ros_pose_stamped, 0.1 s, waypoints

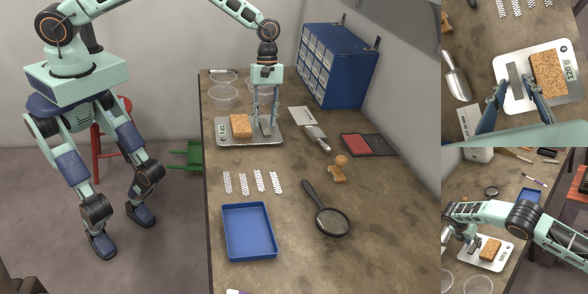R 599 332 52, 21 -22 -95, -71 -70 0, 42. Camera 1027 -406 605, -50 60 -62, 76 65 0
pose: {position: {x: 0.5987, y: 0.3319, z: 0.0518}, orientation: {x: 0.911, y: -0.381, z: 0.143, w: 0.061}}
gripper: {position: 0.0422}

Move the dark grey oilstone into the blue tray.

pose: {position: {x: 0.5998, y: 0.3306, z: 0.0438}, orientation: {x: 0.909, y: -0.386, z: 0.145, w: 0.061}}
